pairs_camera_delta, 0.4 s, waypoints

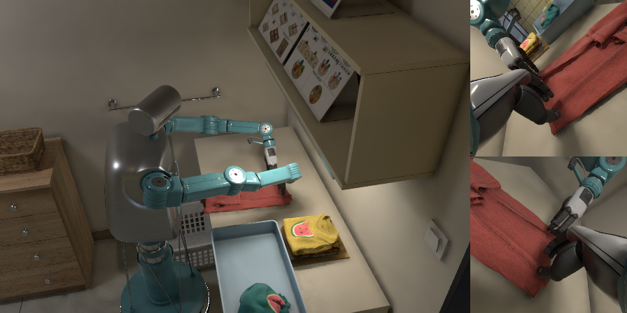R 216 156 2001, 3 78 62, -14 -62 78, 30, tips 15 24 124, 21 69 125, 4 69 125. L 173 86 2100, 4 81 58, -28 -55 79, 30, tips 15 -24 124, 21 -69 125, 4 -69 125. Base. Camera 1378, -3 -80 -60

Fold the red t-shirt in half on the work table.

R: position x=+1 y=+4 z=+1 rotation rx=-0.6 ry=+0.1 rz=-0.1 grip=-1 thumb thumb_x=+0 thumb_y=+0 thumb_z=+0 index index_x=+0 index_y=+0 index_z=+0 middle middle_x=+0 middle_y=+0 middle_z=+0 | L: position x=+1 y=+8 z=+2 rotation rx=+0.5 ry=-0.4 rz=-0.4 grip=-1 thumb thumb_x=+0 thumb_y=+0 thumb_z=+0 index index_x=+0 index_y=+0 index_z=+0 middle middle_x=+0 middle_y=+0 middle_z=+0 | base forward=+0 left=+0 turn_left=+0.0
